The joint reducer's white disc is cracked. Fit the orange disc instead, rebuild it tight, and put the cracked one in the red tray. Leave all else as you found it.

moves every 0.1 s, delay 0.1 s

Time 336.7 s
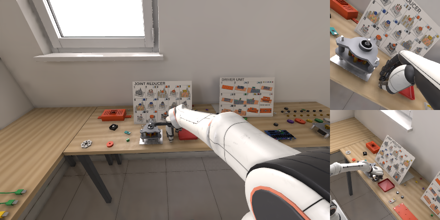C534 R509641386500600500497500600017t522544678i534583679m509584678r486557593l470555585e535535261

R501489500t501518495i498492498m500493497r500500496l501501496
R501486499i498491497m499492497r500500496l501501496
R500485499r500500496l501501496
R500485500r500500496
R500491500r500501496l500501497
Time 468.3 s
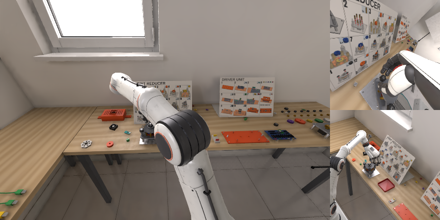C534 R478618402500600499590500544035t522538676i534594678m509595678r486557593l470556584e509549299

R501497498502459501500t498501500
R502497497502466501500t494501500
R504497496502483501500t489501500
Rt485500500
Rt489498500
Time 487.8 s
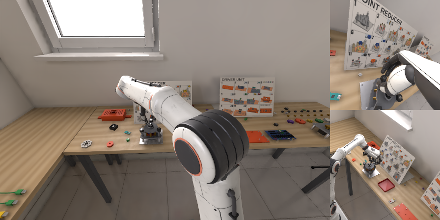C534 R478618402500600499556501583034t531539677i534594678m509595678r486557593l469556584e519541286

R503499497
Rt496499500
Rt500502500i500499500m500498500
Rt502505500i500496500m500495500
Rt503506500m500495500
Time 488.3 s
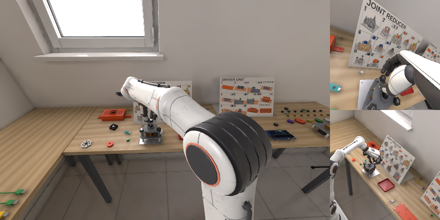C534 R478617401500600500548500588032t519540677i534593678m509593678r486557593l470555584e521540283

Rt502505500i500496500m500495500
Rt501504500i500496500m500495500
Rt501504500i500496500m500495500
Rt501504500i500495500m500499500
Rt500505500i500501500
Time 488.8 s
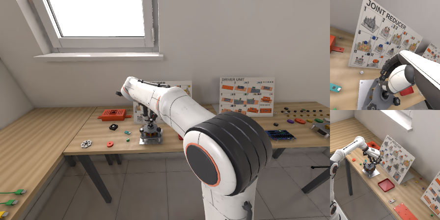C534 R478617401500600500548500588019t521547677i534588678m509587679r486557593l470555584e521540283

Rt500503499i500498499m500497499
Rt501514495i499493497m500491496r500501498l500500498
Rt503524491i498486496m499485494r500500496l501500496
Rt503529489i497484495m499484493r500500496
R500499499500501500500r500500496l501501496
R500500499500515500500i497486495r500500496l501501496
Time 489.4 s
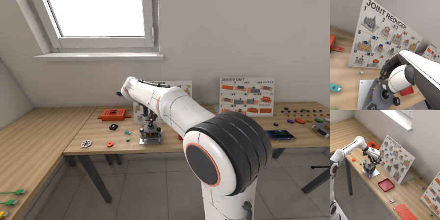C534 R478617401500600500548500588014t521550676i534586678m508585678r486557590l470555581e521540283

R500500500499533500500r500500496
R500500500499541500500r500501496l500501497
R501500500499542499500r499501496l500501497
R501500500499539499500
R501501500499524500500r499501497l500501497
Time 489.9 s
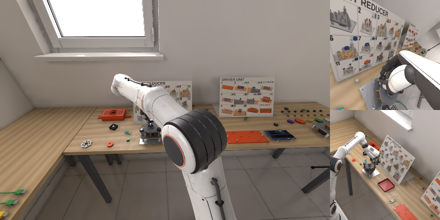C534 R478617402499600501588500548014t521550676i534586677m508584677r486557584l470557576e511547296

R501501499499509500500
hold
Rr500502499l500501499
hold
hold
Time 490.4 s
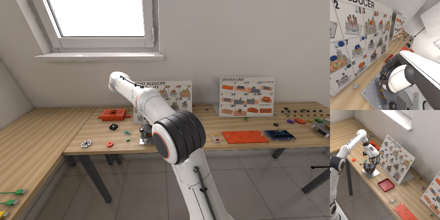C534 R478617402500600501596500528014t521550676i534585677m508584677r486559580l469559572e506552303

Rt502516495i499492498m500492497
Rt500501500i500499500m500499500r500499500
Rt500499500i500501500m500501500
Rt500499500i499502500m500502500
Rt500499500i499502500m500502500
Rt500498500i500502500m500502500
Rt500491500i500507500m500508500r500499503l501497503
Ri500509500m500507500r500499509l501496505
Rt501494500i500505500m501505500r500499508l501498508
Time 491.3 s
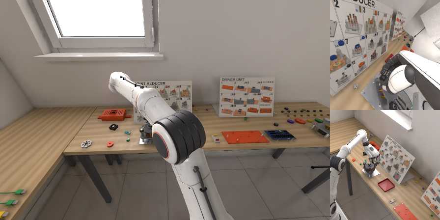C534 R478618402500600500596500528024t520545676i534590678m508589678r486558581l469558573e506552303

Ri500499500l500499505
R501498499500492500500i500498500r500500503
R502498499500476500500r500500503l500500502
R502497498500463500500r500500503l501500502
R501497498501458501500r500500503l501500502
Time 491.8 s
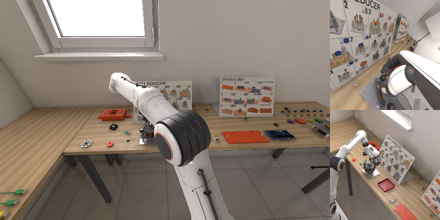C534 R478618402500600499590500543034t521539676i534594678m509594678r486557590l469555580e509549298

R501497498501457501500l501500503
R502497497502467501500t494501500
R504498496502485501500t489500500
Rt492499500
hold
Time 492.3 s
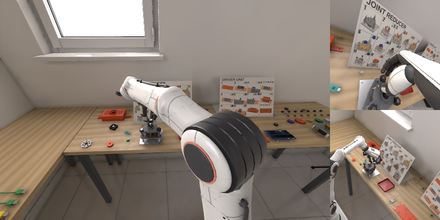C534 R478618401500600500548500588033t522540676i534594678m509594678r486557593l470555584e521540284

hold
R501499500t501504500i500496500m500495500
Rt502504500
Rt502505500i500496500m500495500
Rt501504500i500495500m500495500
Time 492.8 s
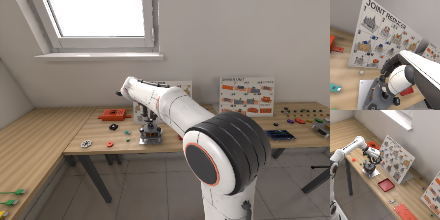C534 R478617401500600500548500588026t520543676i534591678m509590678r486557593l470555584e521540283

Rm500495500
Rt501504500i500495500m500499500
Rt501504500i500501500
Rt500504500
Rt501504499i499496499m500496499
Rt502514495i498489497m499491496r500500497l500501497
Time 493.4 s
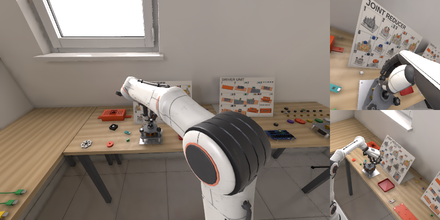C534 R478617401500600500548500588019t521548677i534589678m509588678r486557593l470555584e521540283

Rt502522492i498486496m499487495r500500496l501500496
Rt502519493i498488496m499489495r500500496l501501496
R501499499500509500500t502519494i498489497m500490496r500500496l501501496
R500500500499528500500r500500496
R500500500499540500500t503523492i498487496m500489495r500501496l500501497
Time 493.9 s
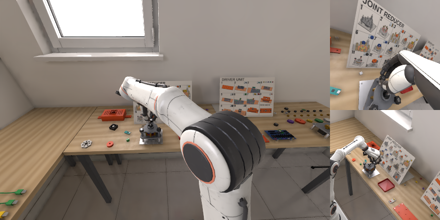C534 R478617402500600500558500581015t521549676i534586678m509585677r486557588l470557579e520540284

R500500500499542500500t503526491i498486495m499488495r499501496l500501497
R501500500499540499500t503528490i497485495m499487495r499501496l500501497
R501501500499529499500r499501496l500501497
R501501499499513500500i497486495r500501497l500501497
Rm500487494r500502498
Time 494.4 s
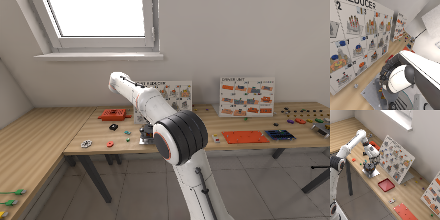C534 R478617402500600501596500529014t520549676i534585678m508584677r486558582l469559574e507551301

hold
Rr499502499
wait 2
Rt503520493i498490496m499491496r500501499
Rt501506498i499497499m500497499r501500500
Rt500499500i500501500m500501500
Rt500499500i500501500m500501500r500499500
Rt500499500i500502500m500502500r499500500
Rt500498500i500502500m500502500
R501500499t500494500i499506500m500507500r500499502l500499502
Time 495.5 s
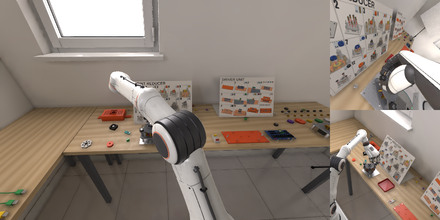C534 R478617402500600500596500528018t520547676i535587678m509586677r486560580l469559572e506552303

Rt500492500i499508500m500508500r500496505l500498505
Rt501494500i499506500m500506500r500498508l500498504
Ri500502500r500499506l501498507
R501499499500496500500r500500504l501500505
R501498499500481500500r500500503
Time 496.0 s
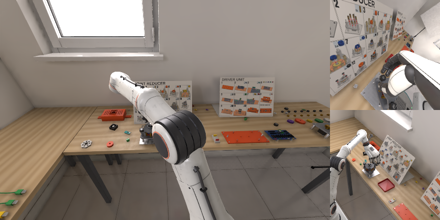C534 R478618402500600500596500528034t521539676i534595678m509594677r486557588l469557578e507552303

R501498498500466500500r500500503l501500502
R502497498501459500500r500500503l500500502
R502497498502458501500r500500503
R502497497501462501500t495501500l500499502
R503498497501478501500t490501500
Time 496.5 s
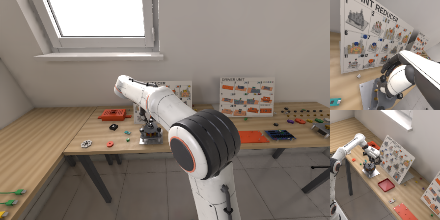C534 R478618402501600499564500577035t529538676i534594678m509594678r486557592l469557583e517542288

Rr500500501l501499501
Rt499499500
R501499499
Rt501503500i500497500m500497500
Ri500496500m500496500
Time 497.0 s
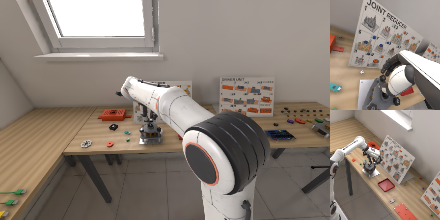C534 R478617401500600500548500588034t520539676i534594678m509594677r486557594l470555585e521540283

Ri500495500m500496500
Rt501504500i500495500m500496500
Ri500495500m500496500
Rt500503500i500495500m500496500
Rt500503500i499500500m500496500
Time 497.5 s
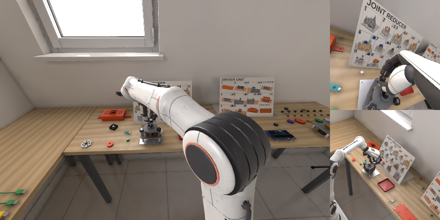C534 R478617401500600500548500588023t521544676i534588678m509589678r486557594l470555585e521540283

Rt500503500m500501500
Rt500504500i500501500
Rt500504500
Rt500504500
Rt500504500
Rt501507498i499494499m500496499r500500499l500500499
Rt502518494i498489497m500490497r500500496l500500496
